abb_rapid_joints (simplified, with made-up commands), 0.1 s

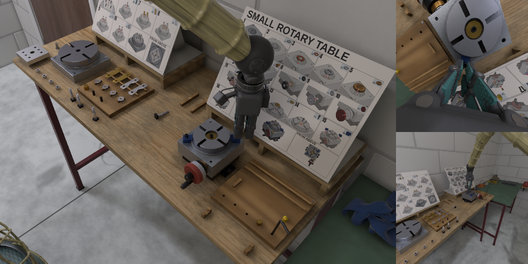R joints 129 12 -31 84 -158 49 -172, 767 -603 975, -1 0 -100, 78 62 0, 9. Torso joints 655. Base. Camera 181 -946 1650, 53 45 -71, 65 -76 0
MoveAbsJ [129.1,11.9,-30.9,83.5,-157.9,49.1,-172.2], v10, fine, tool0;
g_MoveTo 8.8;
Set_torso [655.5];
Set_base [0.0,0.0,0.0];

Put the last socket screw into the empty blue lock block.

MoveAbsJ [128.9,11.9,-30.8,83.5,-157.8,48.9,-172.3], v30, fine, tool0;
g_MoveTo 0.0;
